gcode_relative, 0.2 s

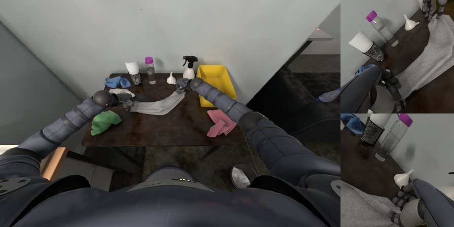R 692 -63 709, 18 10 -98, 87 45 21, 18, tips 15 31 124, 21 63 125, 4 63 125, -13 64 121, -27 66 109. L 521 242 744, 0 0 -100, -98 18 0, 24, tips 15 -27 124, 21 -67 126, 4 -66 125, -13 -67 122, -28 -69 109. Base. Head 0 57. Camera 119 0 1301, 54 0 -84, 0 -100 0

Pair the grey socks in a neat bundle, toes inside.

T1 G91 G1 X0.0 Y0.0 Z0.0 A0.0 B0.0 C0.0 S18.2
T2 G91 G1 X-7.7 Y-17.9 Z15.2 A0.0 B-0.1 C-5.4 S24.3
